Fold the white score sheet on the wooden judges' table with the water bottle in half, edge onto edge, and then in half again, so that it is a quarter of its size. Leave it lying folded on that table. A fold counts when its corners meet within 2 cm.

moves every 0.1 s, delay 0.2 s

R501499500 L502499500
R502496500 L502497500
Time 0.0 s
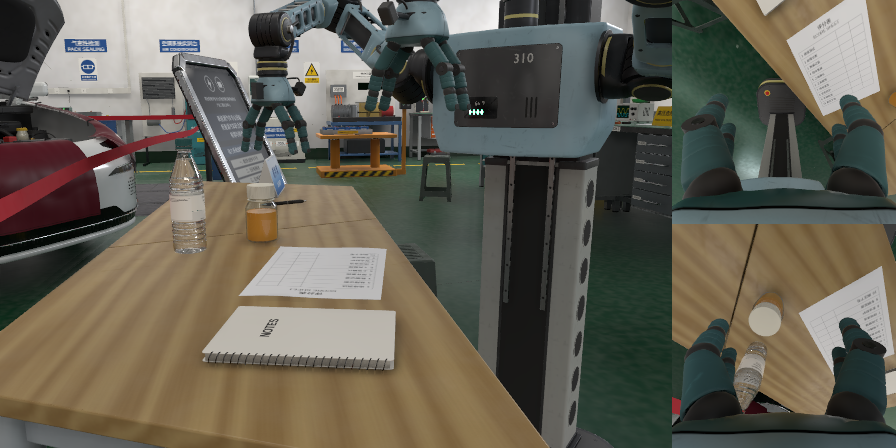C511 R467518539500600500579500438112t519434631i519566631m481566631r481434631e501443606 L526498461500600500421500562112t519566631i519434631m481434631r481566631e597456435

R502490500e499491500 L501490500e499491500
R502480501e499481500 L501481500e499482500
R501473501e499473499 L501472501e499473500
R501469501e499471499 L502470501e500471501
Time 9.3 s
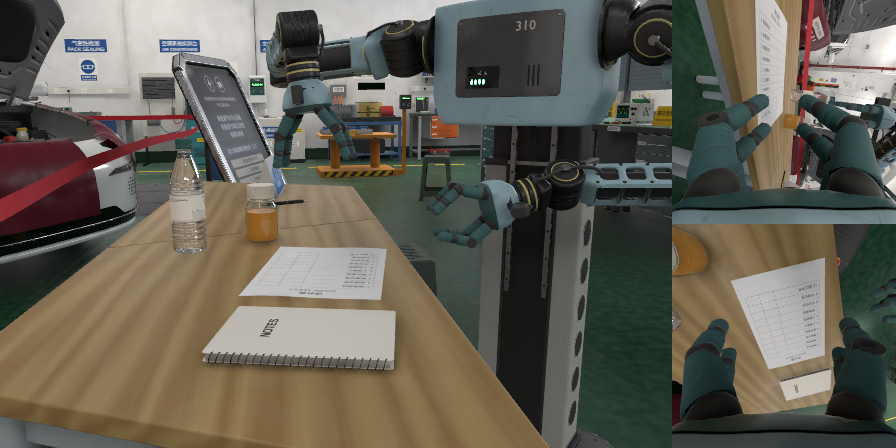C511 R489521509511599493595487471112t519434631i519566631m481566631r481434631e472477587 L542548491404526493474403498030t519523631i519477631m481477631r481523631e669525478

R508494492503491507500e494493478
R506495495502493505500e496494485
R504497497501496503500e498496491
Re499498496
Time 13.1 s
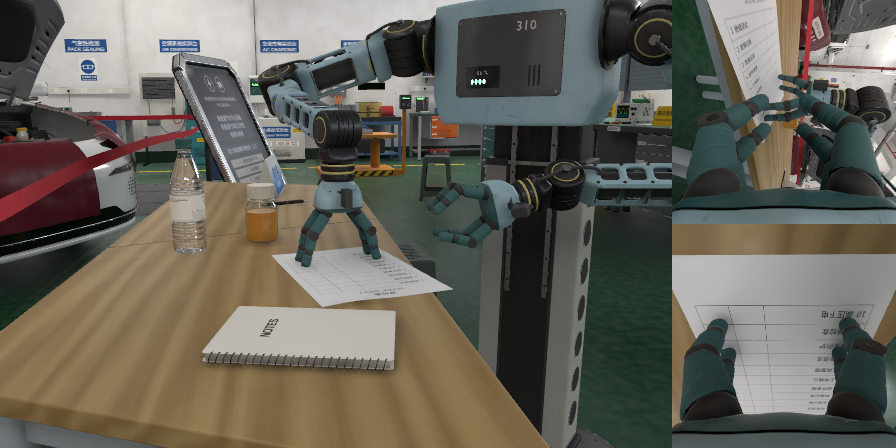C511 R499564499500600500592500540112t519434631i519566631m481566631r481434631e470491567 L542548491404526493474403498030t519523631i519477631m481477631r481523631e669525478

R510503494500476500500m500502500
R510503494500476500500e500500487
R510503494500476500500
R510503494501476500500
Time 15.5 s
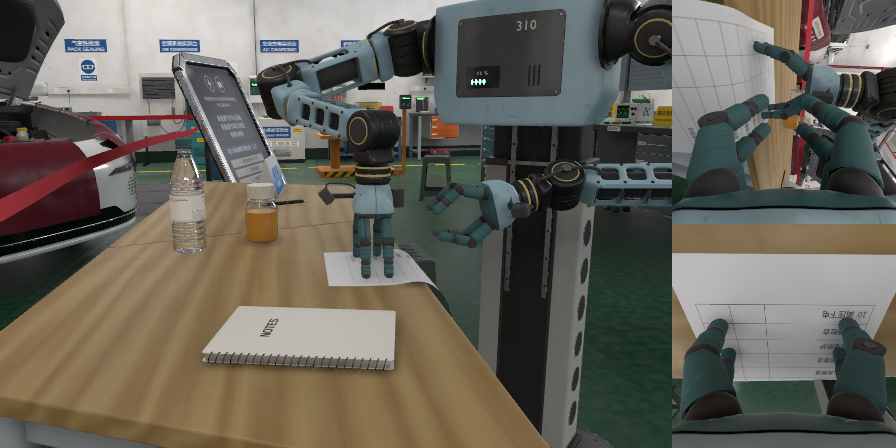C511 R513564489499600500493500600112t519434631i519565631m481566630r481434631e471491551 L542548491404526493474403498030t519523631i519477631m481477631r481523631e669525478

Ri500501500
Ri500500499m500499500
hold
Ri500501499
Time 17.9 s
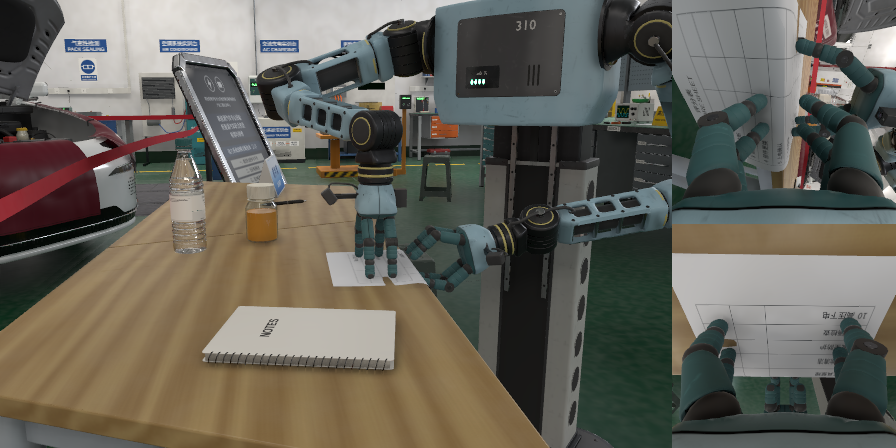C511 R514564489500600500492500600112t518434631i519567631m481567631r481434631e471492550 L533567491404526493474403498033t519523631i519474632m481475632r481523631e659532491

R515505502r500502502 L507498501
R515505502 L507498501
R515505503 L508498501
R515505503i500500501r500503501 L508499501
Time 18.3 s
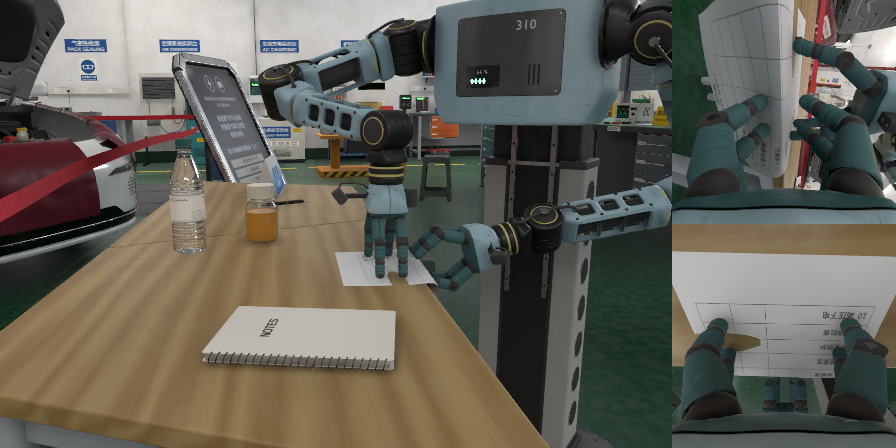C511 R519564489499600500491500600112t519434631i519567631m481566631r481433631e472492548 L535567491404526493474403498031t519523631i519476631m481476631r481523631e661531492

L506499500
R507505502t499501501m500497502
hold
Lt500497500i500503500m500504500r500497500
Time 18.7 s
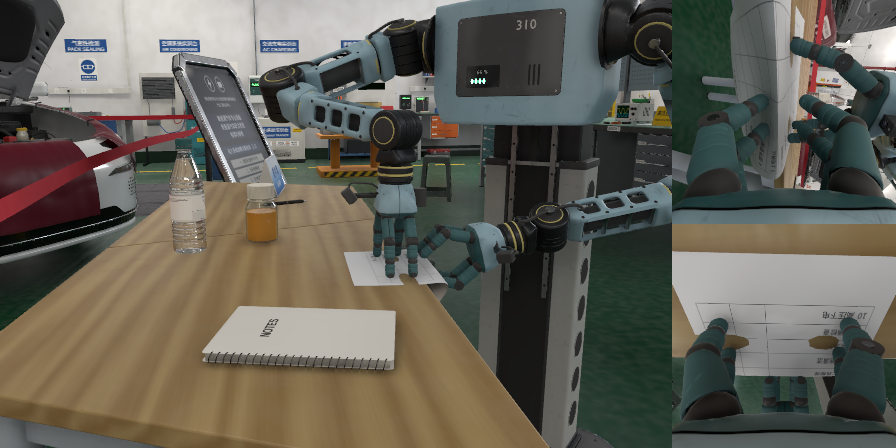C511 R522564490500600500492500600112t519434631i519567631m481566631r481434631e473493545 L537566491404526493474403498030t519523631i519477631m481476631r481523631e663529494

Ri500500499 Lt500497499i500505499m500505499r500495499
Rm500497501 Lt500497500i500503500m500503500r500497500
Rt499500500i500499499 Lt500497499i500505499m500505499r500495499
Lt500498500i500503500m500502500r500498500
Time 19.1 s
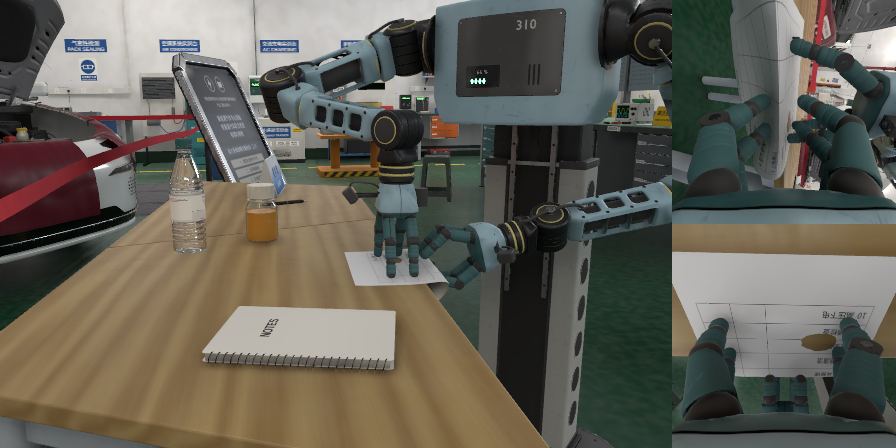C511 R523564490499600500491500600112t519434632i519566631m481566632r481434631e473493545 L537566491404526493474403498025t519521631i519480631m481480631r481520631e663529494

Rt499501499 Lm500503500r500497500
Lt500496499i500508498m500508498r500493498
Rr500504501 Lt500500501i500501500m500501500r500499500
Ri500500501m500497501 Lt500496499i500507498m500507498r500494498
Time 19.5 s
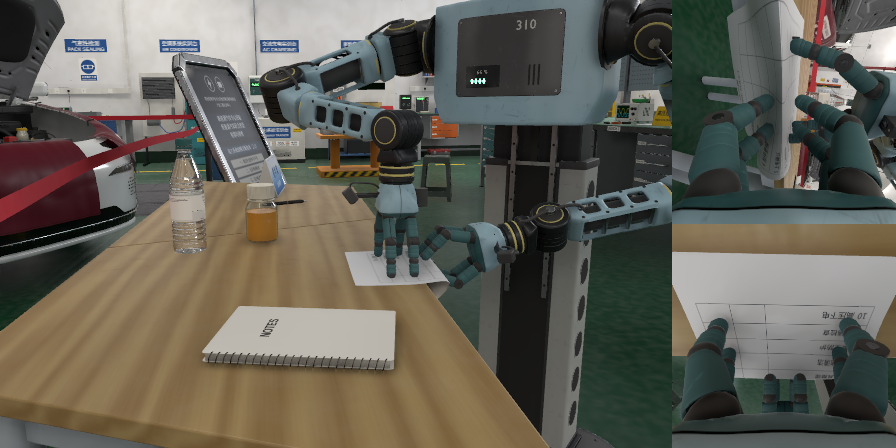C511 R523564490500600500491500600112t519434631i519566631m481566631r481433631e473493545 L537566491404526493474403498020t519519630i519482631m481482631r481518630e663529494

Lt500501501i500500501m500499501r500501501
Ri500500501r500504501 Lt500496499i500506499m500506499r500495499
L500501501t500501500i500498501m500498501r500502501
Lt500496499i500504499m500505499r500496499
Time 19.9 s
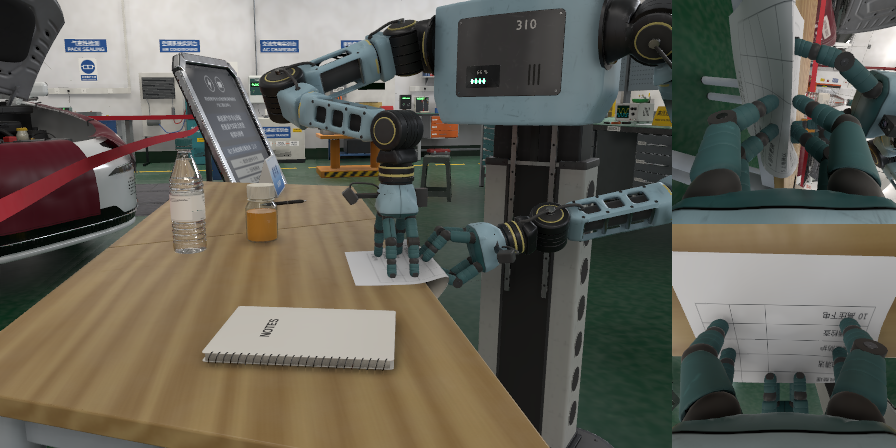C511 R523564490500600500491500600112t518434631i519566631m481566631r481434631e473493545 L537566491404526493474403498013t519516630i519487630m481487630r481514630e663529494

Rt500500501m500496501 Lt500501501i500499501m500499501r500501501
L500500500t500496499i500506498m500506498r500495498
Rr500504502 Lt500500501i500498501m500497501r500502501
Lt500498500i500503500m500502500r500498500
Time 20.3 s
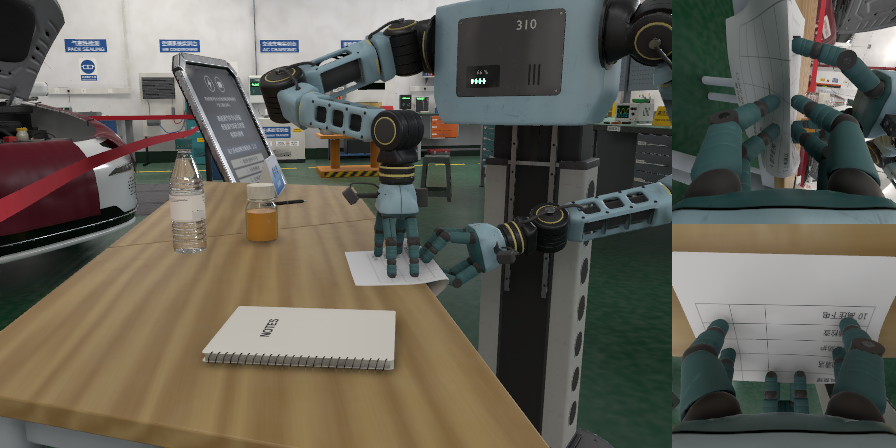C511 R523564490499600500491500600112t518434631i519566631m481566631r481434630e473493545 L537567492404526493474403498010t519515630i519488630m481489630r481513630e663529494

Lt500499501i500499502m500499502r500500502
L500501500t500499500i500502500m500501500r500499500
Ri500501499 Lt500495498i500508497m500508497r500492497
Lt500499500i500502500m500501500r500499500
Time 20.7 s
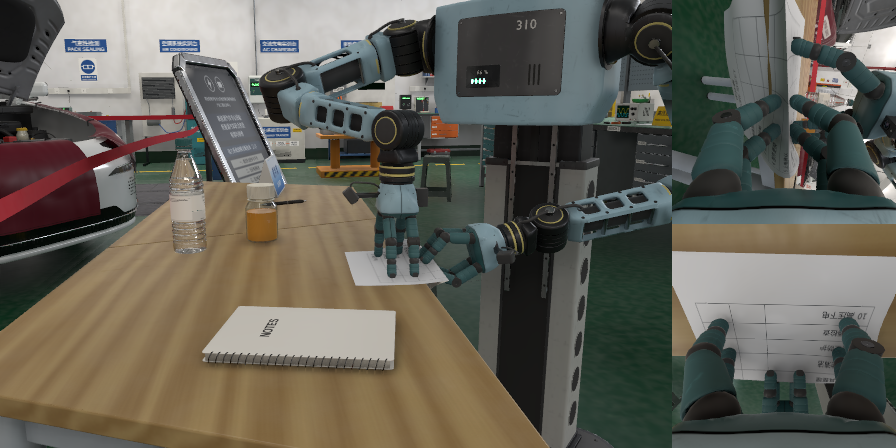C511 R523564490499600500491500600112t519434631i519565632m481566631r481434631e473493545 L537567491404526493474403498007t519513631i519489631m481489631r481512631e663529494

Rt500499500 Lt500496499i500507497m500506498r500493498
Lt500500501i500501501m500499502r500500501
Lt500498501i500503501m500501502r500498501
L500501500t500498501m500501502r500502501
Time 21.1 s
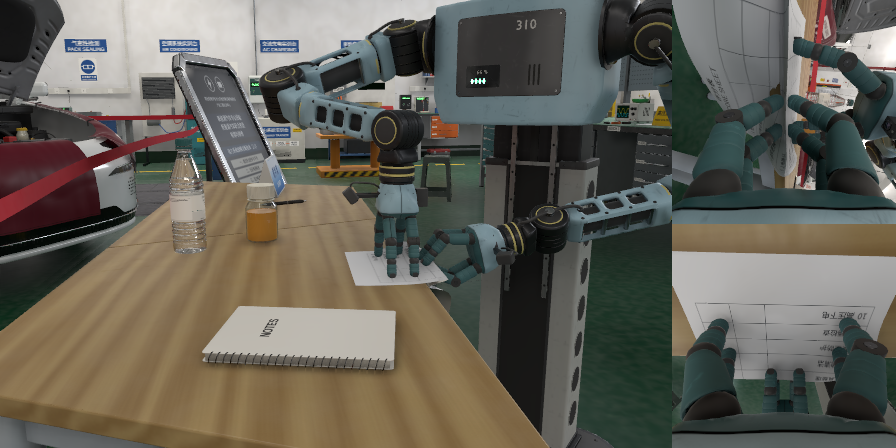C511 R523564490499600500491500600112t519434632i519566631m481566631r481434631e473493545 L537567492404526493474403498001t519510630i519492630m481493629r481510630e663529495

Ri500502500r500504502 Lt500497501i500504501m500503501
Lt500495500i500505500m500505500
Rm500497501 Lt500496500i500506499m500506500
Rt500500499 Lt500496498i500506497m500504498r500496499
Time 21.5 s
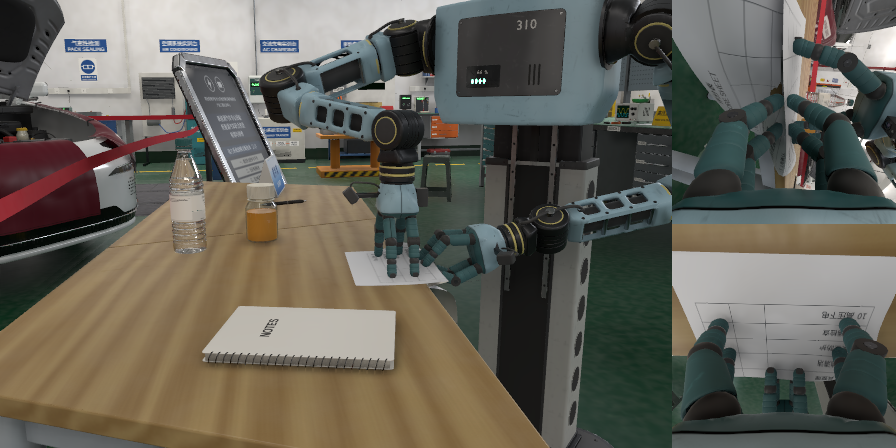C511 R523564490499600500491500600112t519434632i519566631m481566631r481434631e473493545 L537567492404526493474403498000t519509632i519493632m481494632r481511631e663529495

Ri500502499 Lt500491496i500513494m500511495r500489496
Lt500487494i500519490m500516491r500483493
Ri500502499m500497502 Lt500486494i500520490m500518490r500482492
hold
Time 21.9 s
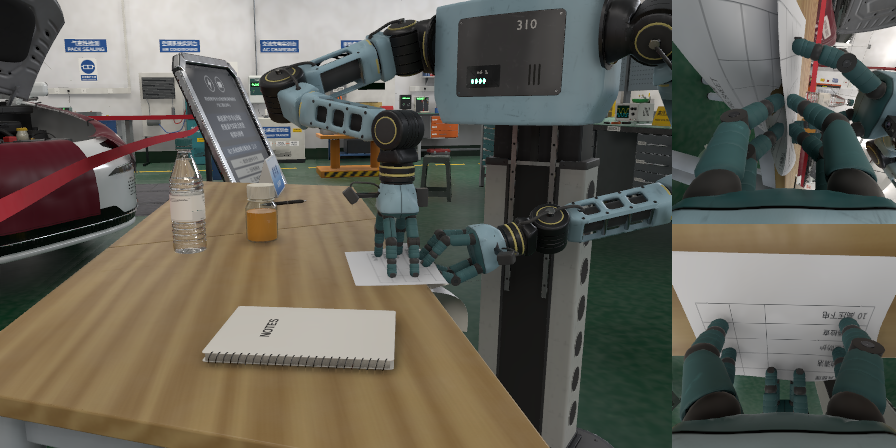C511 R523564490499600500491500600112t519434631i519566631m481566631r481434631e473493545 L537567492404526493474403498000t519509632i519493632m481495632r481511631e663529495

hold
L498501500
Rr500503501
Ri500502499 L498502500
Rm500497501
hold
Rr500503501
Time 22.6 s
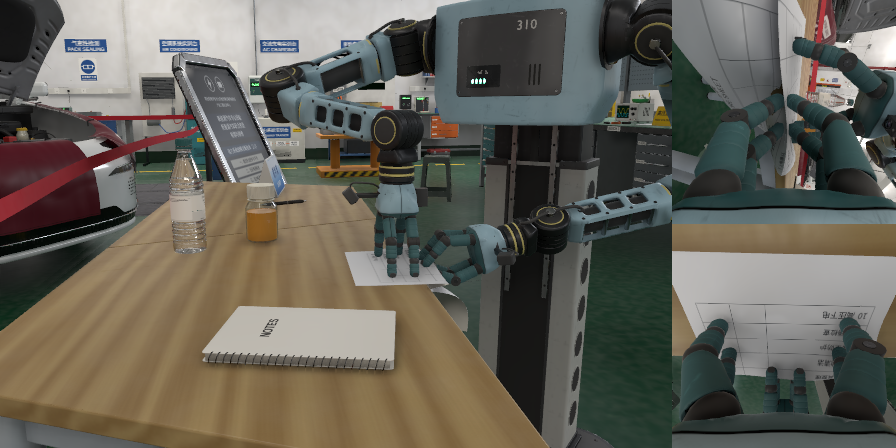C511 R523564490500600500491500600112t519434631i519566631m481566631r481434631e473493545 L537567492404526493475403498000t519509632i519493632m481495632r481511631e663529496

Ri500499501
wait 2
R501502501 Lt500485492i500523487m500521488r500479490
R500500501i500498500 Lt500483491i500525485m500523486r500477488
R500500501 L500500500m500524486r500476488
R500500501m500498500 L502499500t500482491i500525485
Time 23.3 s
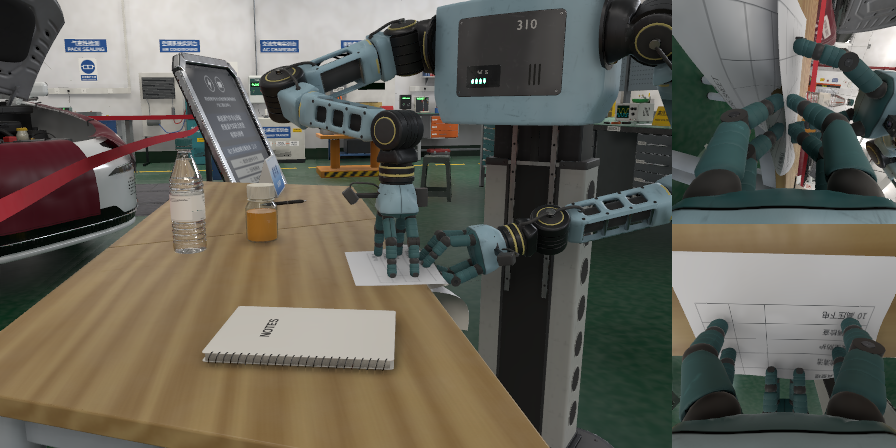C511 R523564490500600500491500600112t519434631i519567631m481566631r481434631e473493545 L537567492404525493475403498000t519509632i519493632m481495632r481511631e663529496

L505498500
L508497501
Ri500501500 L507497501
hold
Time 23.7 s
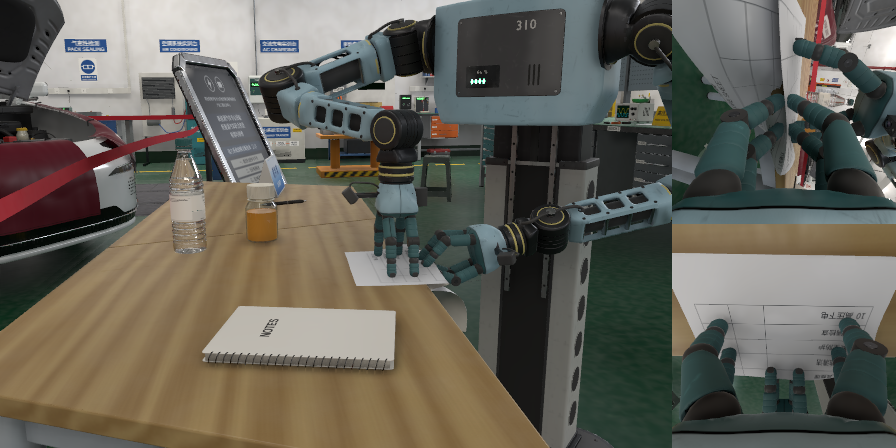C511 R523564490500600500491500600112t519434631i519565631m481564631r481434631e473493545 L538567491404526493474403498000t519509632i519494632m481495632r481511631e664529495

Rm500501500
hold
Rr500501500
Rm500501500
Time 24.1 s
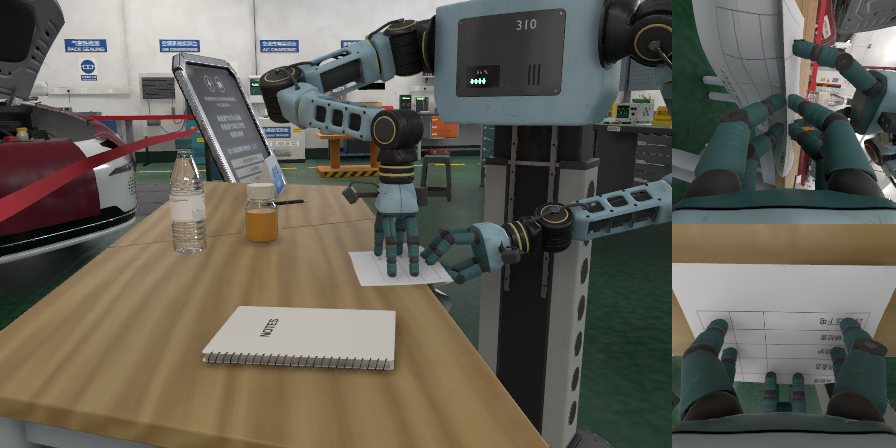C511 R523564490500600500491500600112t519434631i519566631m481564631r481435632e473493545 L539566492404526493474403498000t519509632i519494632m481495632r481511631e665528496

hold
Rm500501500
hold
R499490500r500500501
R495473500500501500500m500502499
R492456500500503500500t500501501i500499500m500500499r500500499
R489447502500506500500r500500499
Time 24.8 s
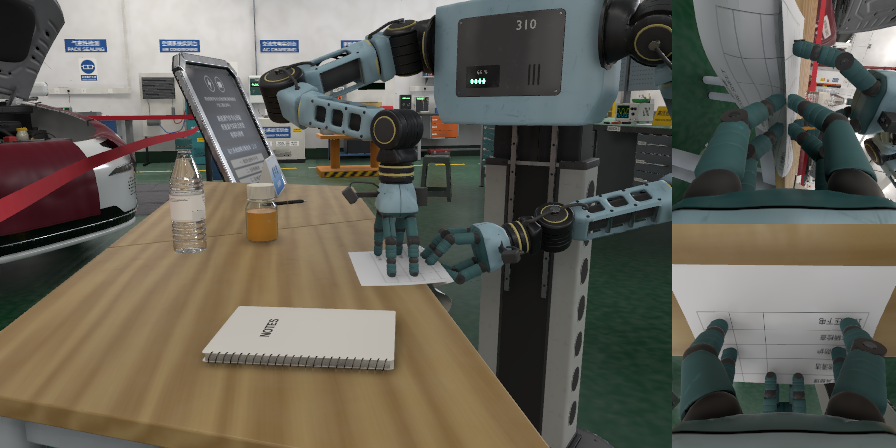C511 R522562490500600501491499600112t519434631i519566631m481566631r481435632e473492546 L539566492404526493474403498000t519509632i519494632m481495632r481511631e665528496

R485443506500510500500t500504502i500496502m500496502r500503501
R480441510500513500500t500508502i500490504m500490504r500509503
R476440513500515500500t500501500i500497501m500496501r500503501 L505493501
R474442516500515500500t500505501i500490502m500489502r500510502 L512481502500500502500
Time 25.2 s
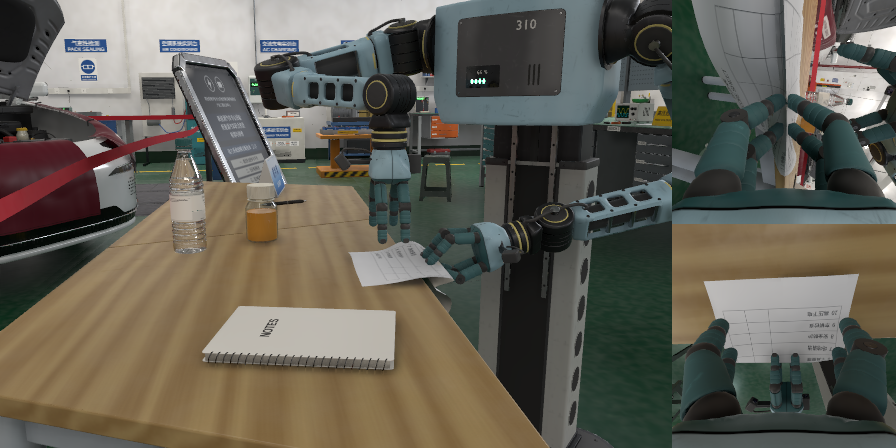C511 R519547490500600500497500600112t519435632i519565631m481565631r481436631e470486549 L539566492404526493474403498000t519509632i519494632m481495632r481511631e665528496

R474448517501516500500t500499498i500501498m500501498r500499498 L514468502
R476456517501516500500t500499499i500503499m500502499r500498499 L510459501499500503500e516490473
R479466515501517500500t500503501i500497501m500496501r500504501 L503455500e508494464
R483476513501518500500t500501500i500500499m500500499r500500499 L498454500500500502500e501497464
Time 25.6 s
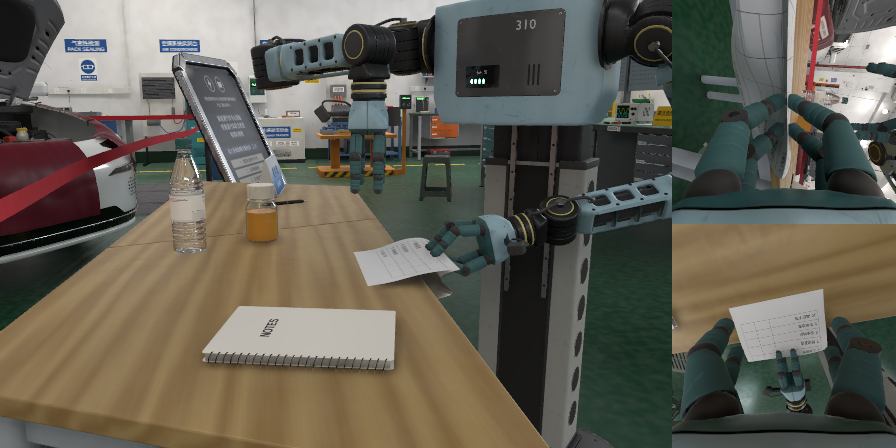C511 R509526496500600499517501599101t519440632i519558633m481557633r481443633e467476561 L543559492403524493476403498000t519509632i519494632m481495632r481511631e670525491

R486484513501520500500t500506501i500492501m500492501r500508501 L493453500e494501464
R489488514501521501500t500501499i500501498m500501498r500499498 L488452500
R491490514501521501500t500501498i500500498m500500498r500500498 L482456500
R492491514500521500500t500500498i500501498 L476466500
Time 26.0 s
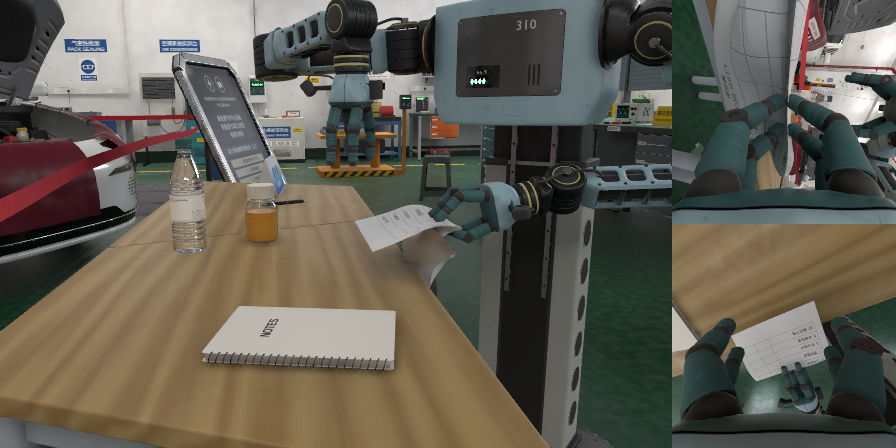C511 R503518500500600500538500593097t519443632i519556633m481555633r481445633e467473568 L541544492403523493477403498000t519509632i519494632m481495632r481511631e669525479

R493492515500521500500t500503501i500496501m500495501r500505501 L467478499
R494493515500521500500t500502500i500498500m500499500r500501500e502493518 L456489498500501499500
R496494514500521500500t500504501i500496501m500495501r500505501 L455498497
R497495513501521500500t500508500i500489501m500489501r500511501 L463505498
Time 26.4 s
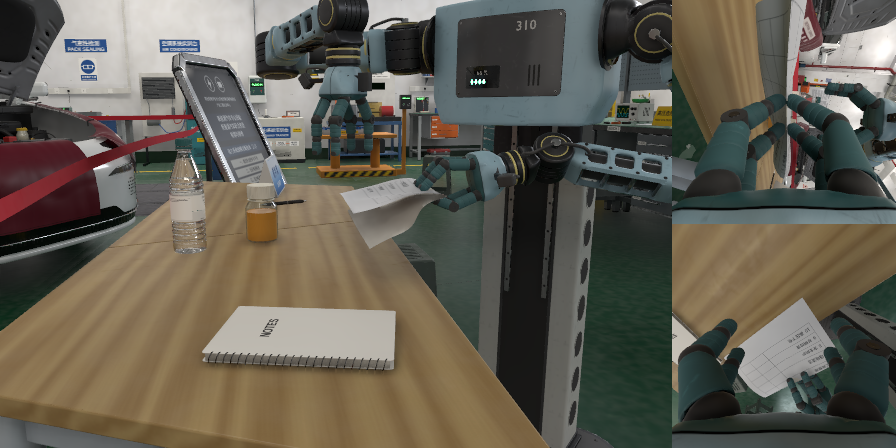C511 R500515505500600500559500580094t519444632i519555632m481554632r481446632e468472574 L532533491403523493477403498000t519509632i519494632m481495632r481511631e656531472

R499496511501521500500t500503499i500498499m500498499r500502499 L479517499500500498500
R500497510500521500500t500501499i500499499 L494531500500500498500
R501497508500521500500t500501500i500501499m500501499r500500499 L507540500
R502498506500520500500t500499500i500501499m500502499r500498499 L517542501e523496518
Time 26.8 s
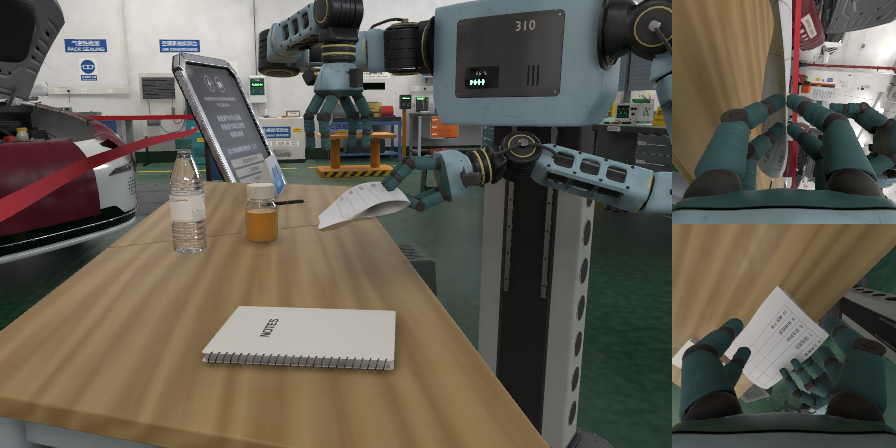C511 R499514509500600500577500563082t519450631i519549632m481548632r481452632e469470578 L521536490403524493476403498000t519509632i519494632m481495632r481511631e646534472

R504500503500520500500r500499500 L523541501e527495523
R506502501500521500500t500499500m500501500 L526540502e528494527
R507504499500521500500 L526541502e526494531
R509505498500521500500 L524541502e521494538
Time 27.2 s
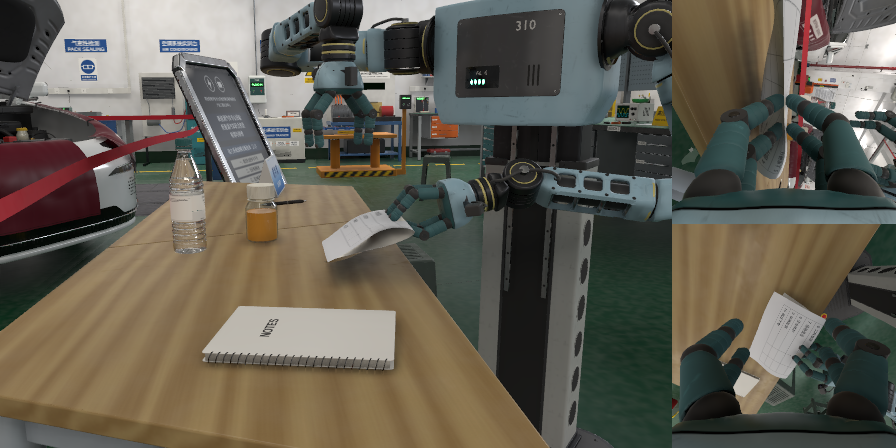C511 R499514511500600500590500543085t519449631i519551631m481550631r481450631e469470580 L525550490403525493475403498000t519509632i519494632m481495632r481511631e654533479

R511507496500521500500 L519535502
R512508495500521500500 L512522502
R514517494500517500500
R515531495 L503503501500499499500
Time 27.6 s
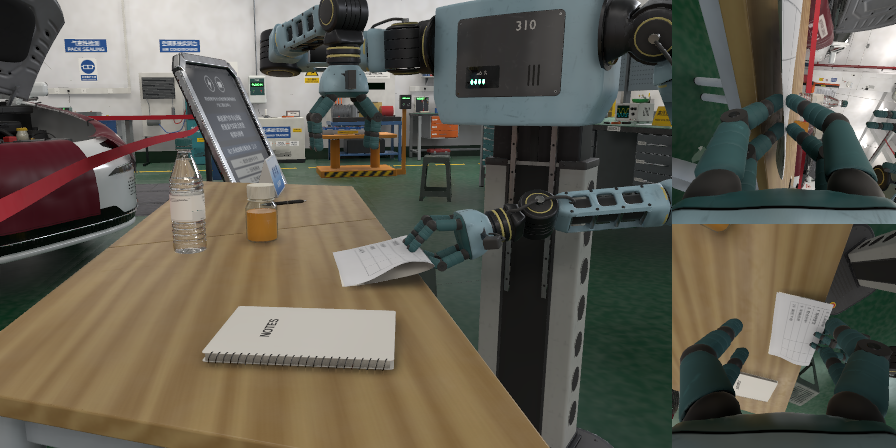C511 R502516510500600500598500519085t519449631i519551631m481551631r481449631e468471577 L532563491403525493475403498000t519509632i519494632m481495632r481511631e660531490

R517544496
R518550497500501500500
R518552497 L501500500500500500500
R519553497e501520484
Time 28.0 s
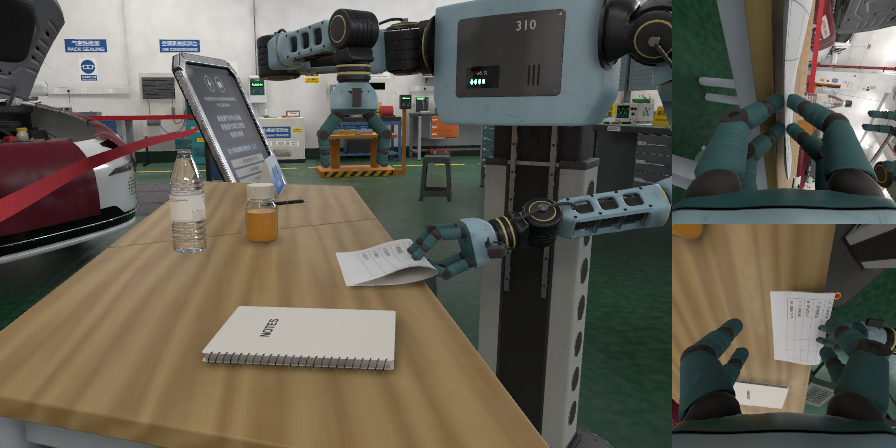C511 R507527508500600500600500507085t519449631i519551631m481551631r481449631e468476572 L533564491404526493474403498000t519509632i519494632m481495632r481511631e660531491

R516544498
R510527499
hold
hold
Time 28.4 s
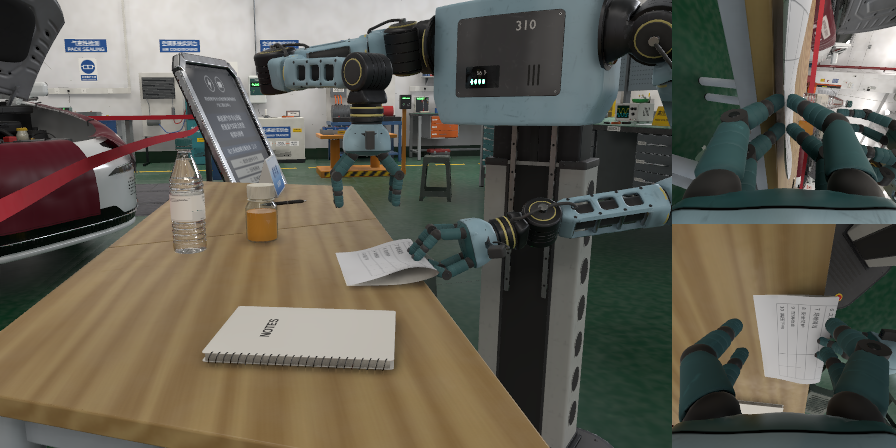C511 R512543507500600501600500507085t519449631i519551631m481551631r481449631e468482568 L533564491404526493474403498000t519509632i519494632m481495632r481511631e660531491

hold
hold
R502510501
R502519501
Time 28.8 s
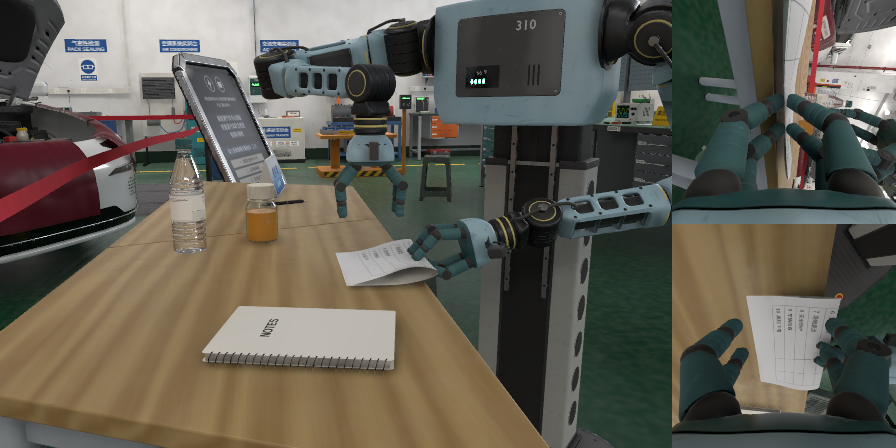C511 R513545507500600500600500507085t519449631i519551631m481551631r481449631e468482568 L533564491404526493474403498000t519509632i519494632m481495632r481511631e660531491

R503526501
R503528501
R503529501
R502528501
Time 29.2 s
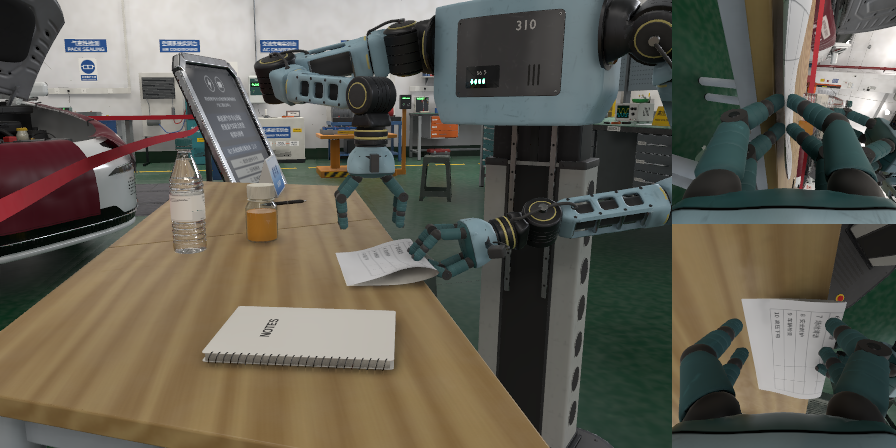C511 R513551507500600501600500508085t519449631i519551631m481551631r481449631e468484568 L533564491404526493474403498000t519509632i519494632m481495632r481511631e660531491

R502524501
R502520501
R501515500 Lt500487494i500518490m500517490r500482492
R501511500 L501500501t500497497i500505496m500503496r500493497
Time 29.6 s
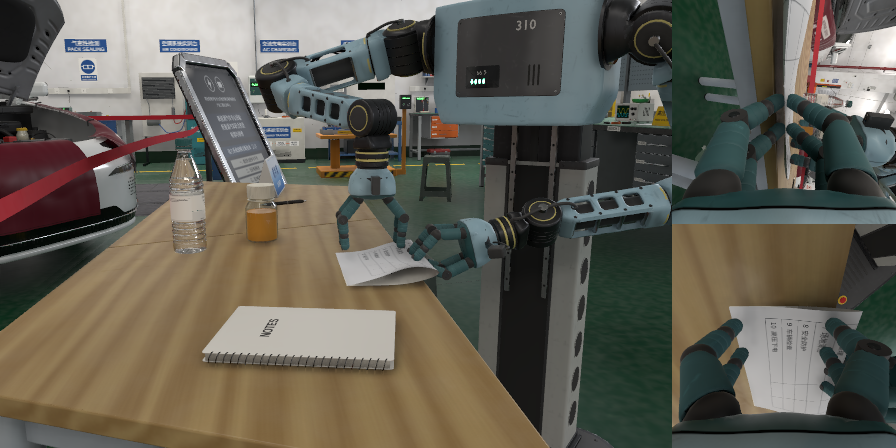C511 R514560507500600501600500508085t519449631i519551631m481551631r481449631e469488567 L533564491404526493474403498000t519509632i519494632m481495632r481511631e660531491

R501508500 L501500501t500505500i500492499m500492499r500504500
R500507501 L502501501t500504500i500493499r500504500
Rm500497500 L505501501t500510501i500486500m500487500r500511501
L509501501t500507500i500492500r500507500
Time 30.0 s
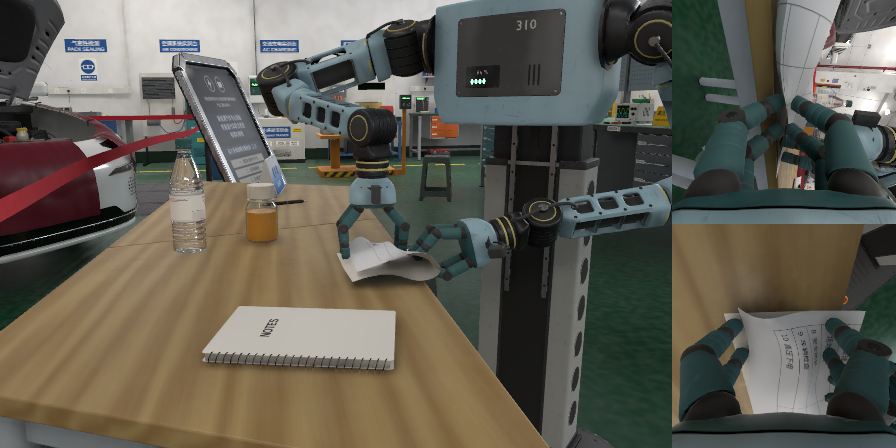C511 R514564507500600500600500508086t519449631i519551631m481553631r481449631e470490566 L533564491404526493474403499003t518511631i519492631m481492631r481510631e660531491

Ri500499500m500497500 L515499501t500507500i500492500m500491500r500508500
R500503501m500497501 L522495501i500495500
Rm500497501 L527485502t500503500i500495500m500497500r500504500
L527474502t500503500m500498500r500503500
